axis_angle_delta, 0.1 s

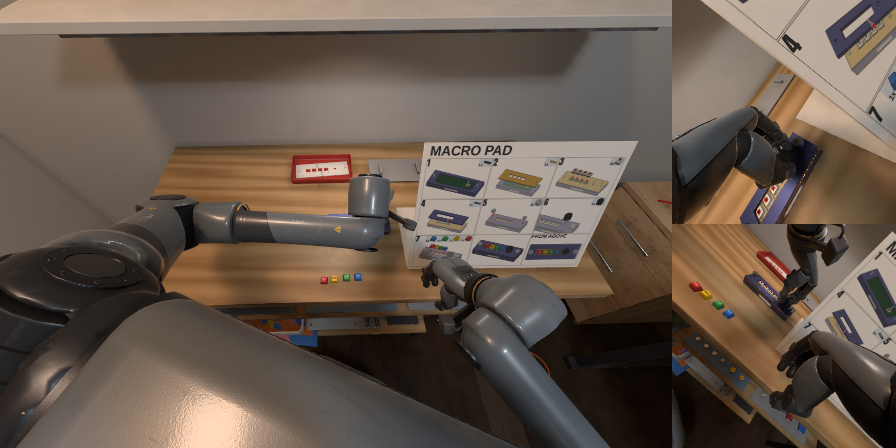R 370 -101 53, -5 -3 -100, 85 52 -6, 31, tips 17 23 123, 26 71 125, 6 71 125, -13 40 67. L 517 75 46, -1 6 -100, -100 3 2, 15, tips 16 -31 123, 25 -62 124, 6 -63 125, -14 -42 56. Head 22 56. Camera 116 27 596, 52 21 -83, 37 -93 0

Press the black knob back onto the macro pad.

right position: 0.0 0.0 0.0; gripper: 3.1; thumb: 0.0 0.1 0.0; index: 0.0 0.0 0.0; middle: 0.0 0.0 0.0; ring: 0.0 -0.1 -0.1
left position: 0.0 0.0 0.1; gripper: 1.9; thumb: 0.0 0.2 0.0; index: 0.0 -0.2 0.0; middle: 0.0 -0.2 0.0; ring: 0.0 0.1 0.0
